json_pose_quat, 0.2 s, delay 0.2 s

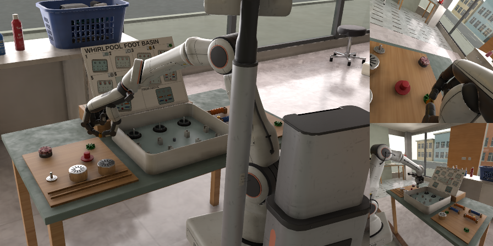R 597 358 58, 3 8 -100, 46 88 8, 0, tips 24 50 154, 26 80 157, 9 63 90, -15 60 80, -31 60 73. Base. Camera -795 582 754, 84 -34 -42, -36 -93 2
{"arm": {"position": [0.597, 0.358, 0.058], "rotation": [0.005, 0.237, 0.971, 0.042], "gripper": 0.000, "thumb": [0.024, 0.050, 0.154], "index": [0.026, 0.080, 0.157], "middle": [0.009, 0.063, 0.090], "ring": [-0.015, 0.060, 0.080], "little": [-0.031, 0.060, 0.073]}, "base": [0.000, 0.000, 0.000]}

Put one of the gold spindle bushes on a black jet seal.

{"arm": {"position": [0.605, 0.338, 0.079], "rotation": [0.016, 0.377, 0.925, 0.036], "thumb": [0.025, 0.056, 0.152], "index": [0.027, 0.074, 0.155], "little": [-0.030, 0.059, 0.073]}}
